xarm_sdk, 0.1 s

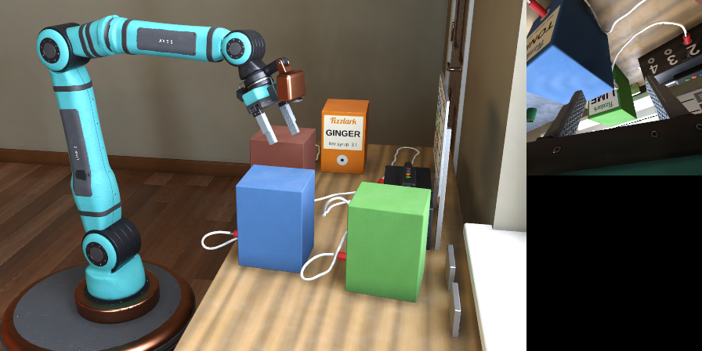R 567 -284 265, 39 -32 -86, 63 78 0, 80. Base. Camera 483 -1678 717, 2 93 -37, 100 -3 -2
arm.set_servo_cartesian([567.1, -283.7, 265.4, -179.7, 30.4, 141.0])
arm.set_gripper_position(620)
base.move(0.0, 0.0, 0.0)

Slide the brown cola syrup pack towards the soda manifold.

arm.set_servo_cartesian([567.1, -283.6, 265.4, -179.7, 30.4, 141.0])
base.move(13.2, 56.0, 0.1)
